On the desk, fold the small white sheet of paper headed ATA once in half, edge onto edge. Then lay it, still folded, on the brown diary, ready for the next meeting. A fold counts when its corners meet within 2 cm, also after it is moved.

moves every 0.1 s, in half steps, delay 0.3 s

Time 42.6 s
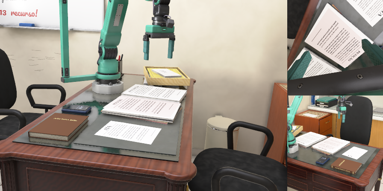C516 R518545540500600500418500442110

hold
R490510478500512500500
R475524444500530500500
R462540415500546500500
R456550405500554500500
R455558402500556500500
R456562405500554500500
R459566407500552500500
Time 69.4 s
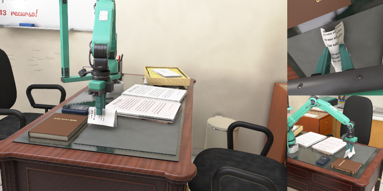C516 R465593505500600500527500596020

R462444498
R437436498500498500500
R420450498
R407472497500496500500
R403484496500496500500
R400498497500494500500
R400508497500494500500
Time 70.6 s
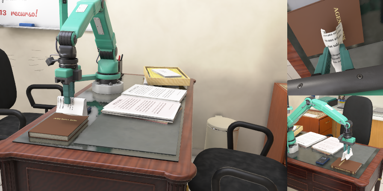C516 R436583503500600500523500597020

R496534479500500500512
R497530485
R500528493500500500512
R500526500
R501524503500500500513
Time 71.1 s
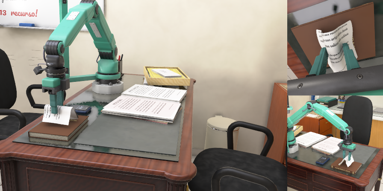C516 R426591500500600500522500598033

R501520503
R502514501
hold
hold
hold
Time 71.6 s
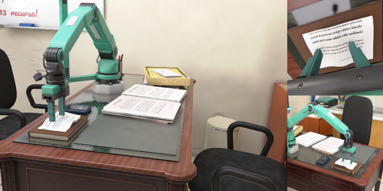C516 R426597499500600500522500598058

hold
hold
hold
R499486502500500500510
R499472502
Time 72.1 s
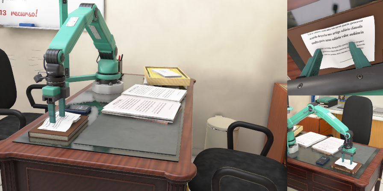C516 R426598499500600500522500598058

R498472499
hold
hold
hold
hold
hold
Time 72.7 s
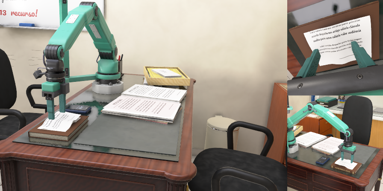C516 R426594499500600500522500598068

hold
R501464505500500500526
R503430511500500500538
R504402521
R507398532500500500521
R511400545
R513410554
R511438541
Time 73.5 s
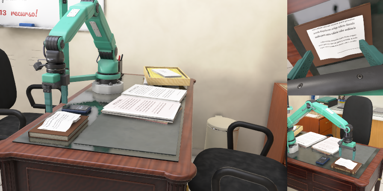C516 R426585501500600500522500598106

R506470522
hold
R499500502
hold
hold
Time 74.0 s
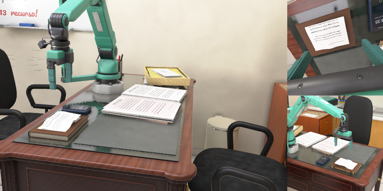C516 R428568509500600500522500598110

hold
hold
hold
hold
hold
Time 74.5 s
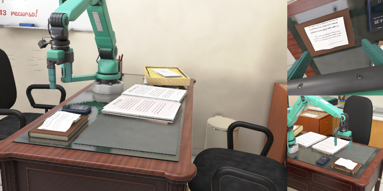C516 R428568510500600500522500598110

hold
hold
hold
hold
hold
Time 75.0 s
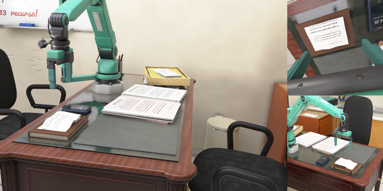C516 R428568510500600500522500598110

done
